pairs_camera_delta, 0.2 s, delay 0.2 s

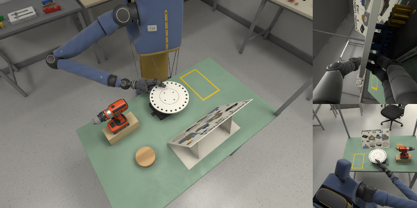R 42 -107 1158, 97 11 -21, 8 66 74, 5, tips 0 -15 177, 15 14 178, -15 10 178. Base. Camera 1853, -3 -55 -83

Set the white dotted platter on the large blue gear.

position x=+0 y=+0 z=+0 rotation rx=-0.2 ry=+0.1 rz=+0.0 grip=+18 thumb thumb_x=+0 thumb_y=-9 thumb_z=-1 index index_x=+0 index_y=+10 index_z=+0 middle middle_x=+0 middle_y=+12 middle_z=+0
